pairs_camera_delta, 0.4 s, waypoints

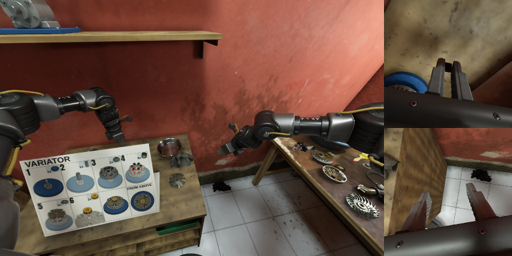R 171 119 678, -26 40 88, 86 -32 40, 55. L -382 97 708, 0 78 63, 63 49 -60, 11. Base. Camera 621, 0 -78 -63

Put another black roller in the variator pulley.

R: position x=+0 y=+0 z=+0 | L: position x=-140 y=+16 z=-33 rotation rx=-0.2 ry=-18.4 rz=-14.6 grip=-11 | base forward=+0 left=+0 turn_left=+0.0
